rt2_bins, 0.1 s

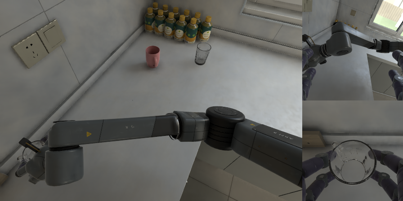R 860 -61 96, 75 2 -66, 3 -100 1, 62, tips 22 -40 176, 22 41 176, -22 41 176, -22 -40 176. L 615 89 319, 2 -98 -22, -95 -8 30, 151, tips 22 88 176, 22 -88 176, -22 -88 176, -22 88 176. Camera 429 -50 686, 27 -53 -80, -89 -46 0

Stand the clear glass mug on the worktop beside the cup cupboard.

0 130 131 120 128 128 128 176 128 128 128 128 128 128 128 128 128 128 128 128 128 128 128 128 128 128 0 128 128 128 128 128 128 128 128 128 128 128 128
